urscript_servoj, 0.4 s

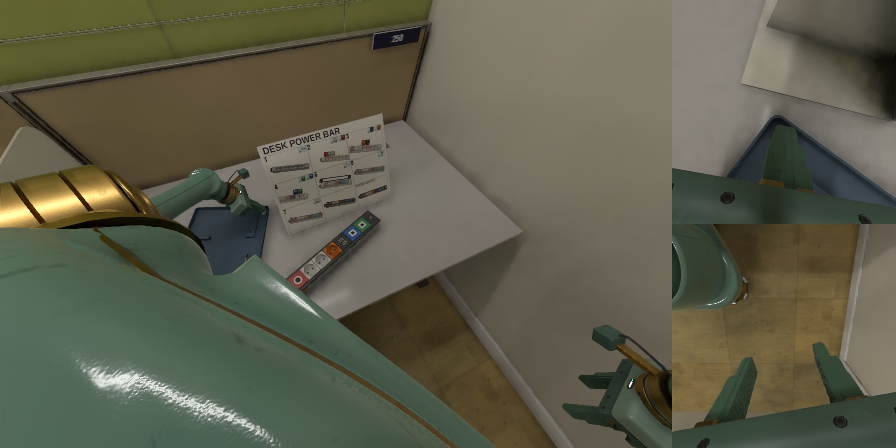R joints 36 67 -52 122 96 -104 7, 346 -319 923, 0 0 -100, 96 -26 0, 58. L joints -13 50 10 68 107 -59 -55, 343 565 782, 50 -25 -83, -45 -89 0, 0. Torso joints 398. Base. Head 37 56. Camera 103 43 1423, 45 34 -83, 60 -80 0
servoj([0.6272, 1.1619, -0.9064, 2.1350, 1.6829, -1.8213, 0.1268]) # right
rq_move(121) # right
servoj([-0.2266, 0.8692, 0.1827, 1.1809, 1.8726, -1.0372, -0.9532]) # left
rq_move(255) # left
set_torso([0.398])
set_base([0.000, 0.000, 0.0000])
set_head([0.6496, 0.9704])

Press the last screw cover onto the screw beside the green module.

servoj([0.6280, 1.1609, -0.9067, 2.1345, 1.6834, -1.8226, 0.1276]) # right
servoj([-0.1972, 0.8604, 0.1653, 1.1585, 1.8634, -1.0372, -0.9593]) # left
set_base([0.000, 0.000, 0.0001])
